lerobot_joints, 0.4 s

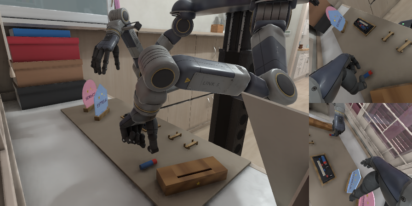R joints 35 46 -32 108 48 -106 -10, 483 -186 211, 0 0 -100, 81 59 0, 96, tips 15 -12 123, 21 106 124, 4 106 125, -13 107 122, -28 104 102. L joints 29 55 -49 61 64 -94 -75, 547 189 52, 0 20 -98, 3 98 20, 11, tips 18 -28 106, 18 -66 107, 6 -44 74, -10 -40 66, -22 -40 59. Torso joints 524. Base. Camera 770 542 328, -54 -78 -32, -82 57 2
{"right_j1.pos": 35.3, "right_j2.pos": 45.7, "right_j3.pos": -32.2, "right_j4.pos": 107.8, "right_j5.pos": 47.9, "right_j6.pos": -105.7, "right_j7.pos": -10.1, "right_grip.pos": 100, "right_thumb_x.pos": 15.0, "right_thumb_y.pos": -12.1, "right_thumb_z.pos": 123.1, "right_index_x.pos": 21.1, "right_index_y.pos": 105.7, "right_index_z.pos": 124.2, "right_middle_x.pos": 4.0, "right_middle_y.pos": 106.3, "right_middle_z.pos": 125.3, "right_ring_x.pos": -12.5, "right_ring_y.pos": 106.7, "right_ring_z.pos": 121.6, "right_little_x.pos": -28.2, "right_little_y.pos": 104.4, "right_little_z.pos": 102.2, "left_j1.pos": 28.9, "left_j2.pos": 54.6, "left_j3.pos": -49.4, "left_j4.pos": 60.9, "left_j5.pos": 63.7, "left_j6.pos": -94.4, "left_j7.pos": -74.9, "left_grip.pos": 12, "left_thumb_x.pos": 18.0, "left_thumb_y.pos": -28.4, "left_thumb_z.pos": 106.2, "left_index_x.pos": 17.8, "left_index_y.pos": -66.0, "left_index_z.pos": 107.5, "left_middle_x.pos": 6.3, "left_middle_y.pos": -43.7, "left_middle_z.pos": 74.0, "left_ring_x.pos": -9.8, "left_ring_y.pos": -40.2, "left_ring_z.pos": 65.7, "left_little_x.pos": -21.6, "left_little_y.pos": -39.5, "left_little_z.pos": 59.2, "t1.pos": 523.8, "forward.pos": 0.0, "left.pos": 0.0, "turn_left.pos": 0.0}

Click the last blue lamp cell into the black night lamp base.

{"right_j1.pos": 35.3, "right_j2.pos": 45.7, "right_j3.pos": -32.2, "right_j4.pos": 107.8, "right_j5.pos": 47.9, "right_j6.pos": -105.7, "right_j7.pos": -10.1, "right_grip.pos": 100, "right_thumb_x.pos": 14.9, "right_thumb_y.pos": -12.0, "right_thumb_z.pos": 123.1, "right_index_x.pos": 21.1, "right_index_y.pos": 105.6, "right_index_z.pos": 124.3, "right_middle_x.pos": 3.9, "right_middle_y.pos": 106.3, "right_middle_z.pos": 125.3, "right_ring_x.pos": -12.6, "right_ring_y.pos": 106.7, "right_ring_z.pos": 121.6, "right_little_x.pos": -28.2, "right_little_y.pos": 104.3, "right_little_z.pos": 102.2, "left_j1.pos": 28.9, "left_j2.pos": 54.2, "left_j3.pos": -49.5, "left_j4.pos": 60.8, "left_j5.pos": 63.4, "left_j6.pos": -94.0, "left_j7.pos": -74.9, "left_grip.pos": 12, "left_thumb_x.pos": 17.6, "left_thumb_y.pos": -28.0, "left_thumb_z.pos": 106.1, "left_index_x.pos": 17.8, "left_index_y.pos": -66.0, "left_index_z.pos": 107.4, "left_middle_x.pos": 6.3, "left_middle_y.pos": -43.7, "left_middle_z.pos": 74.1, "left_ring_x.pos": -9.8, "left_ring_y.pos": -40.2, "left_ring_z.pos": 65.5, "left_little_x.pos": -21.0, "left_little_y.pos": -39.6, "left_little_z.pos": 58.7, "t1.pos": 523.8, "forward.pos": -0.1, "left.pos": -0.1, "turn_left.pos": 0.0}
